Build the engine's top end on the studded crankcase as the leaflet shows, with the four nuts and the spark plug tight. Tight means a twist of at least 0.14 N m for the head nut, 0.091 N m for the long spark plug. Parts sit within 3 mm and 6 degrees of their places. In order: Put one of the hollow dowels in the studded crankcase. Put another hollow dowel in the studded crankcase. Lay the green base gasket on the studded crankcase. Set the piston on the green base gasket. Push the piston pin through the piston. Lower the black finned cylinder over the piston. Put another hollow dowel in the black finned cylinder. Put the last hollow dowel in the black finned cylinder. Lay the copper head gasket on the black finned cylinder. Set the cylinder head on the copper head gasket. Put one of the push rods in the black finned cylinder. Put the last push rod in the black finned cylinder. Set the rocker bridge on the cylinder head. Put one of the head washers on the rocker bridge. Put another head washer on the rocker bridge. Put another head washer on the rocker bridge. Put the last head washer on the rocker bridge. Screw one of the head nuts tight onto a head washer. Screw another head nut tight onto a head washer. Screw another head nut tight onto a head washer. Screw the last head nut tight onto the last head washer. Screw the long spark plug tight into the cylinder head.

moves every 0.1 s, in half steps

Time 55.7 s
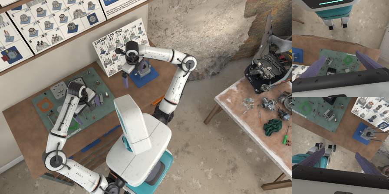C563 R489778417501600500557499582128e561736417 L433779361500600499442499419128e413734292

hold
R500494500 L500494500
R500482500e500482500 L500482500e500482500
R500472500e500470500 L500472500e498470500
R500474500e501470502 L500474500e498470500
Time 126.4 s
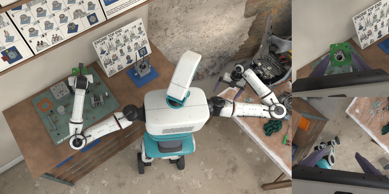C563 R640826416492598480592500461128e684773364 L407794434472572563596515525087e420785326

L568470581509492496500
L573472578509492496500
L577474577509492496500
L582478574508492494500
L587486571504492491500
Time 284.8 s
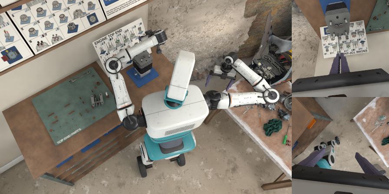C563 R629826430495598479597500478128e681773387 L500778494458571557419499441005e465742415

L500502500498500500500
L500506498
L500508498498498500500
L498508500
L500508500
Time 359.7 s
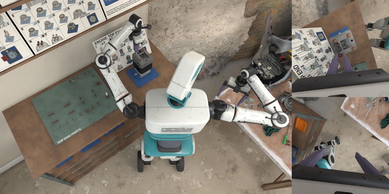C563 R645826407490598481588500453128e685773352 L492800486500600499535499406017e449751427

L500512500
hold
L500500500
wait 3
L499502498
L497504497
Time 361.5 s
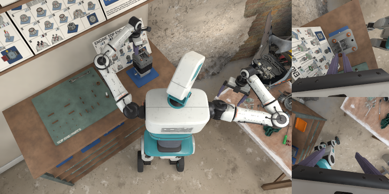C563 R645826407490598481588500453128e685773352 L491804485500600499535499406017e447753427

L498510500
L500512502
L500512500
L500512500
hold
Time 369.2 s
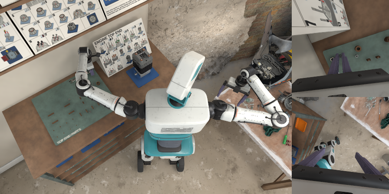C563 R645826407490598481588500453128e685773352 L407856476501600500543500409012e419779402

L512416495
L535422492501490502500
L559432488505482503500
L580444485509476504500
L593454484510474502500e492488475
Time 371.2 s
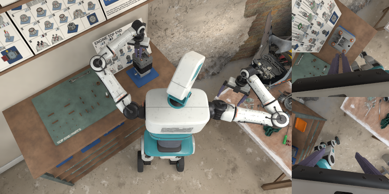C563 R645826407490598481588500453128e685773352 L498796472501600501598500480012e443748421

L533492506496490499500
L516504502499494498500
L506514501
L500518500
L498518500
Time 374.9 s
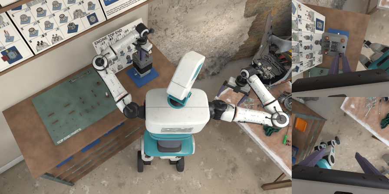C563 R645826407490598481588500453128e685773352 L501804472501600499573499432012e445753425

L500502498498610500500e499512504
L499502498498610500500
L499502498498610500500
L499502498498610500500
L498502500498610500500e499496498
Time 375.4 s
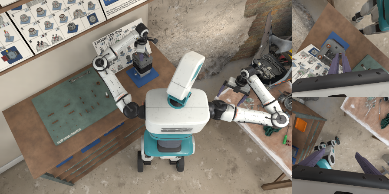C563 R645826407490598481588500453128e685773352 L502804472500600499478499402012e445757427

L498502500498608500500
L498500500498608500500e501502502
L500500500498610500500
L500500500500610500500e500494498
L500500500500610500500
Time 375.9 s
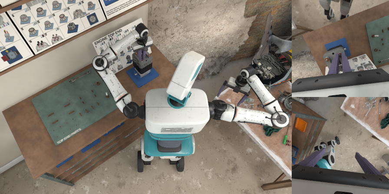C563 R645826407490598481588500453128e685773352 L502805472499600499405498468012e445756427

L500500500500610500500e498504500
L500500500498610500500
L500500500499604498500
L500502500500580498500
L500502500500552500515
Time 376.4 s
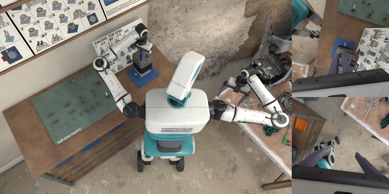C563 R645826407490598481588500453128e685773352 L502805471499600500415499553012e445759428

L500502500500526500506
hold
hold
hold
hold
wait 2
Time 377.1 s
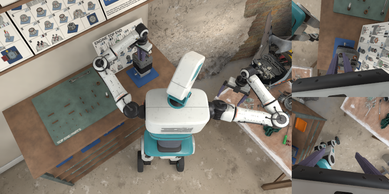C563 R645826407490598481588500453128e685773352 L502805471499600500419499559018e445759428

L500500500500484500500
L500500498500462500500e499490496
L500498498500432500500
L500498500502406500500
L500500500502394500500
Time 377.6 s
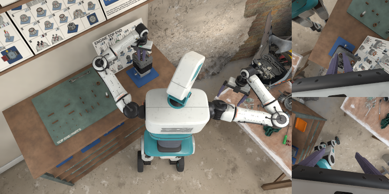C563 R645826407490598481588500453128e685773352 L502805471499600500401499515018e445757427

L500500498500390500500e500486494
L500500500498390500500
L500498502500390500500e500482492
L500500500500392500500
L500500498500392500500
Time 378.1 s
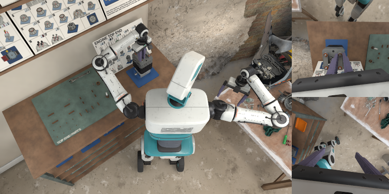C563 R645826407490598481588500453128e685773352 L502805472499600498436498423018e445753425

L500502500500390500500
L500500500500390500500e502482492
L500500500500392500500
L500498500502392500500
L500500500502390500500e502482490
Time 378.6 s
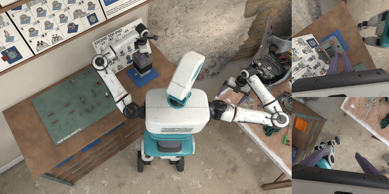C563 R645826407490598481588500453128e685773352 L502805472501600499533499406018e445749424

L500500500500390500500
L500500500500392500500
L500500500500392500500e504480491
L500500500500390500500
L500500500500390500500
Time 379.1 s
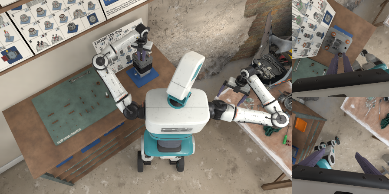C563 R645826407490598481588500453128e685773352 L501805471501600500598499480018e446744421

L500500500500392500500
L500500500500392500500e509476490
L500500500500390502500
L500500498500390502500
L502500500500392500500
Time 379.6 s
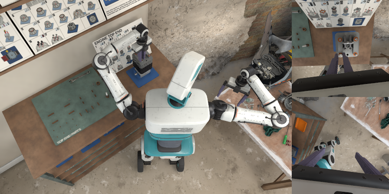C563 R645826407490598481588500453128e685773352 L501805471500600500567500574018e449739419

L500498502500396500500
L500500500500420500500
L500500500502450500500e508484492
L500500500500476500500
hold
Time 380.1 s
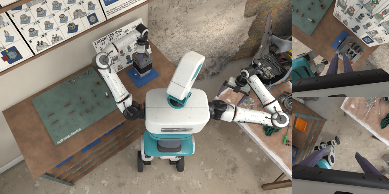C563 R645826407490598481588500453128e685773352 L502805471500600501511499599018e450735417

hold
L500502500500500500482
hold
hold
hold
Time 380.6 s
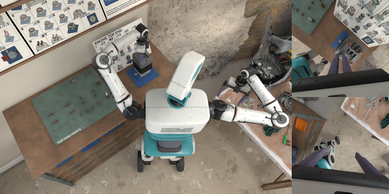C563 R645826407490598481588500453128e685773352 L502805471500600501510499599012e450735417

L499500498500504502500
L499500498500518502500
L499500498500536500500
L499500498498566500500
L499500496498594500500
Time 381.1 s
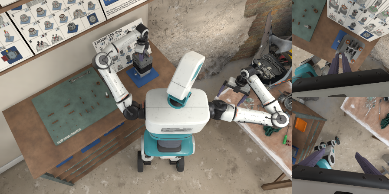C563 R645826407490598481588500453128e685773352 L502805471500600501538499593012e450737418

L499500498500608500500
L499500498500610500500e490518508
L499500498498610500500
L499500498498610500500
L499500498498610500500
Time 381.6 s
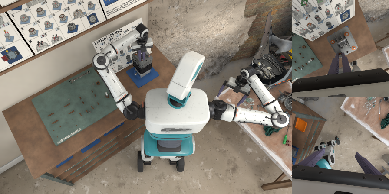C563 R645826407490598481588500453128e685772352 L501805472500600500599499516012e447743421

L500500498500610500500e494518507
L500500498500608498500
L500500498498608500500
L500500498498610500500e496516507
L500500498498610500500
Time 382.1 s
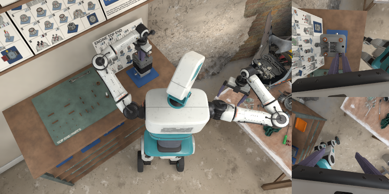C563 R645826407490598481588500453128e685773352 L501805472500600500564499424012e446748423

L501500496498610500500
L503500497498608500500
L503500497498608500500e499512506
L501500496498610500500
L501500496498610500500
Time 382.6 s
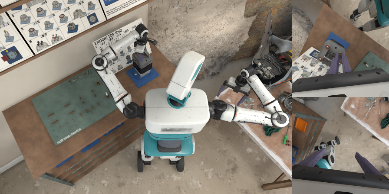C563 R645826407490598481588500453128e685773352 L502805472499600499468499405012e445752425

L501498496498610500500
L501498496498610500500e500512506
L501498496498610500500
L501498496498608500500
L501498496498608500500
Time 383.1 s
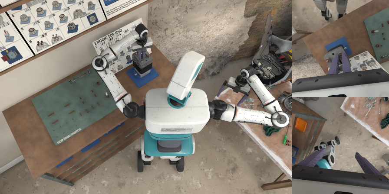C563 R645826407490598481588500453128e685772352 L502805472499600500402499479012e445756426

L499498496498610501500e503508505
L499498496498606501500
L499500496500580500500
L499500496500550500515
L499500496498524501506
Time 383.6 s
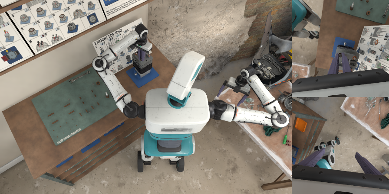C563 R645826407490598481588500453128e685773352 L502805472499600501417499556012e445759427

L499500496498508501500
hold
hold
hold
hold
hold
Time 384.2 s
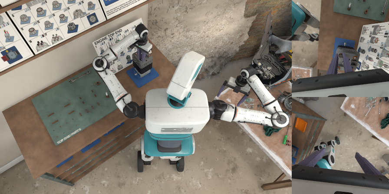C563 R645826407490598481588500453128e685773352 L502805471499600500419499559018e445759428

L500498500500484500500
L500498500500462500500
L500500500500432500500e499488496
L500500500500406500500
L500500500500394500500
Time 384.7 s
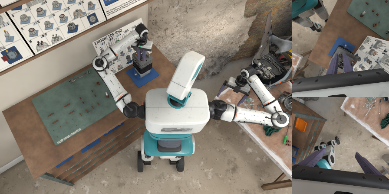C563 R645826407490598481588500453128e685772352 L502805471499600499401499515018e445757427

L500500500500390500500
L500500500500390500500e500484492
L500500500500390500500
L500500500500390500500
L500500500500392500500
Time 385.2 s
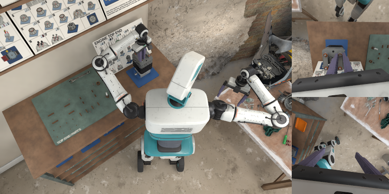C563 R645826407490598481588500453128e685773352 L502805472500600498437499423018e445754425

L500500500500392500500e502480492
L500500500500390500500
L500500500500390500500
L500500500500392500500
L500500500500392500500e504480493
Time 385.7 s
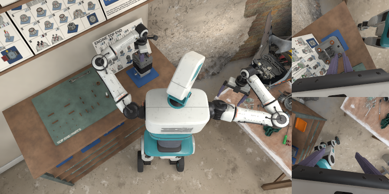C563 R645826407490598481588500453128e685773352 L501805472501600499533498406018e445750424

L500500500500390502500
L502498500500390502500
L500500500502392500500
L500500500502392500500e503480488
L500500500500392500500
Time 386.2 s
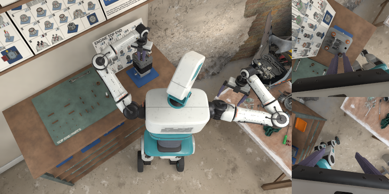C563 R645826407490598481588500453128e685772352 L501805471501600500598499480018e446745421

L502500500500390500500
L500500500500390500500
L500500500500392500500e509476488
L500500500500392500500
L500498500500390502500
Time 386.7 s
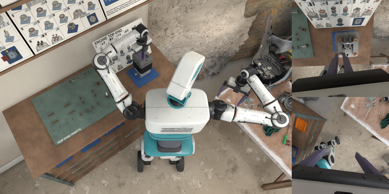C563 R645826407490598481588500453128e685773352 L501805471501600501568499573018e448739419

L500498500500396502500
L500500500500420500500
L500500500500450500500
L500500500500476500500
hold
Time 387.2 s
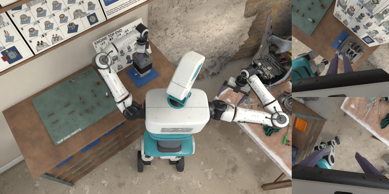C563 R645826407490598481588500453128e685773352 L502805471500600501511499599018e450736417

hold
L498500500500500500482
hold
hold
hold
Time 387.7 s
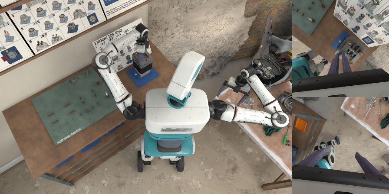C563 R645826407490598481588500453128e685773352 L501805471500600501510499599012e450736417

L500500498500504500500
L500502498500516500500
L500502498500536500500
L501502496500568500500e497510505
L501502496500596500500
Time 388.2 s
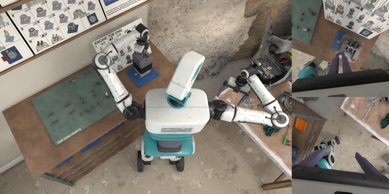C563 R645826407490598481588500453128e685773352 L501805471500600501546499589012e449737418

L501502496498608500500
L501502496498610500500
L501502496498610500500e491520510
L501502496498610500500
L501502496498610500500
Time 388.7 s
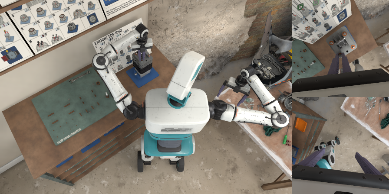C563 R645826407490598481588500453128e685773352 L501805472501600501600499507012e447743421

L501500496498612500500
L501500496498612500500e496516507
L501500496498610500500
L501500496498610500500
L501500496498612500500
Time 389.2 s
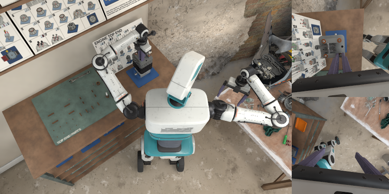C563 R645826407490598481588500453128e685773352 L501805472501600499557499418012e446748423

L501500496498612500500e497514505
L500502498498610500500
L500502498498610500500
L500500498498610500500
L500500498498610500500e499514506
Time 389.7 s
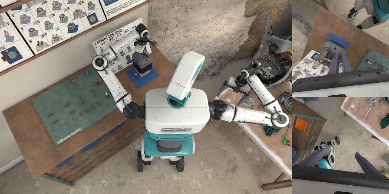C563 R645826407490598481588500453128e685773352 L502805472500600499458499409012e445753425

L500500498498610500500
L501500496498610500500
L501500496498610500500e499512504
L501500496498610500500
L501500496498608500500
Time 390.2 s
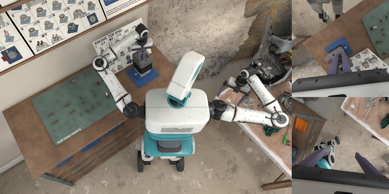C563 R645826407490598481588500453128e685773352 L502805472499600500401499489012e445756426

L501500496498608500500
L501500496498604500500e499510504
L501500496500580500500
L501502496500552500514
L501502496498526500506
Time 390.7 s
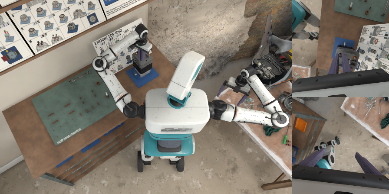C563 R645826407490598481588500453128e685773352 L502805471499600501419499558013e445759428

hold
L500500498
hold
hold
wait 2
L500500502500484500500
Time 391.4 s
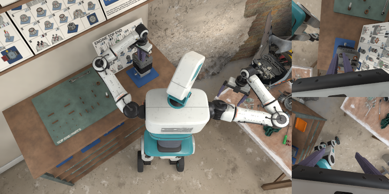C563 R645826407490598481588500453128e685773352 L502805471499600500418499558018e445759428

L500500502500462500500
L500500500500432500500
L500500500500406500500e500484494
L500500500500394500500
L500500500500390500500
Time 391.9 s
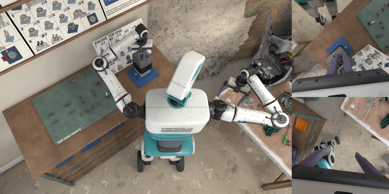C563 R645826407490598481588500453128e685773352 L502805471499600499401499484018e445757427

L500500500500390502500
L500500500500392500500
L502500500500392500500e500482492
L500500500500390500500
L500500500500390500500
